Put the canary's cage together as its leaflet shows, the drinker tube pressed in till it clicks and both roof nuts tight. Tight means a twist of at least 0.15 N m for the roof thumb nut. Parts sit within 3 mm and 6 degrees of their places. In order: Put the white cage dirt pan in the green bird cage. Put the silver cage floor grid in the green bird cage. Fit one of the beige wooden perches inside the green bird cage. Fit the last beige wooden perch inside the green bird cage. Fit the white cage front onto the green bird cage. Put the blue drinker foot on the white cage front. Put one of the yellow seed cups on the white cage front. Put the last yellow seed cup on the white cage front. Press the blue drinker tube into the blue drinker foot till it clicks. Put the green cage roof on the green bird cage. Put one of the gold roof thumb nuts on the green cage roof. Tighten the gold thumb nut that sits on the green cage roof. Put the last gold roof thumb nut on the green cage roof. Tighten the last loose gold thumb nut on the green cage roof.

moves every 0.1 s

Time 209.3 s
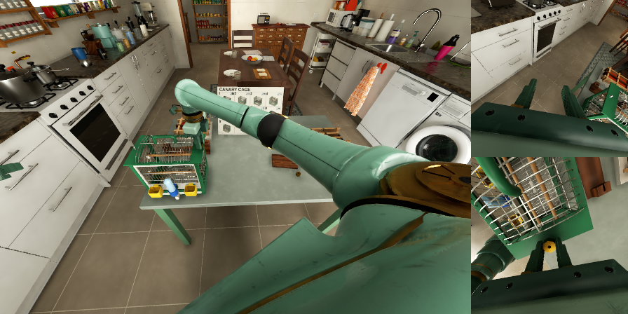C547 R461611372500600500518500598023e523565337 L347582316456557569584500553049e367545206 E467547

R500499500500518501490
R500499500500536500500e502494503
R501499500500549500500
R501499500500553500500
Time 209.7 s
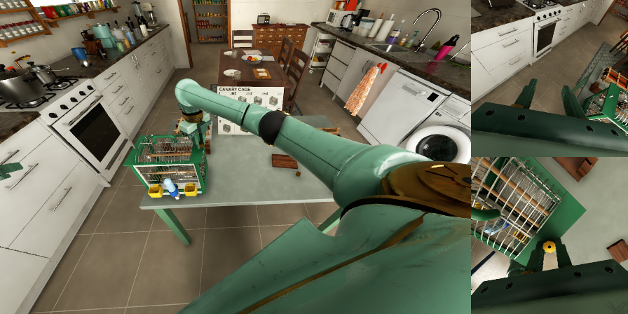C547 R461611372500600500566500575022e524563338 L347582316456557569584500553049e367545206 E467547

R501499500500543500500
R501499500500529500500
R501499500500521500500
R501499500500519500500
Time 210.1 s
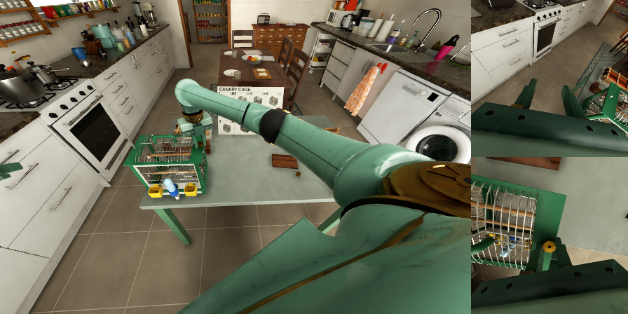C547 R461611372500600500591500541022e525562338 L347582316456557569584500553049e367545206 E467547

R501499500500519500500
R501499500500520500500
R501499500500532500500
R501499500500547500500
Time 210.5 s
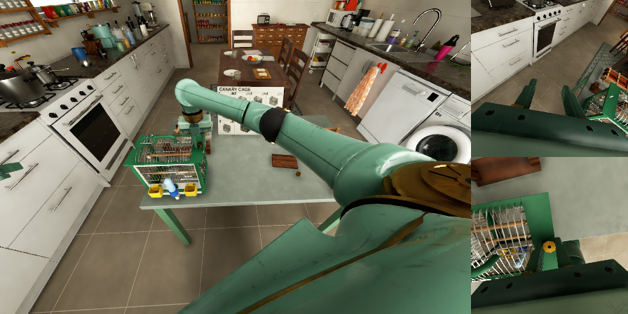C547 R461611372500600500600500502022e525561338 L347582316456557569584500553049e367545206 E467547

R501499500500555500500
R501499500500557500500
R501499500500557500500
R501499500500557500500
